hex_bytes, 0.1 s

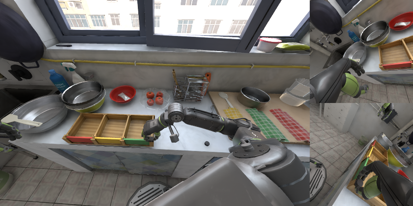R -19 526 256, -1 100 -1, -100 -1 -3, 18, tips 16 28 124, 23 61 125, 7 62 124, -10 43 56, -22 41 51. L -523 370 164, 0 100 0, 45 0 -89, 34, tips 15 -22 125, 24 -71 126, 6 -71 126, -10 -40 66, -21 -39 60. Base. Head -25 45. Camera 613, 0 71 71, 100 0 0

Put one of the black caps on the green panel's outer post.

8047FF806800800800F708048407E98027E97F67FB7ED7F6800800800800800800800800800800800800A52800800800800800800800800800800800800800800800800800800800800
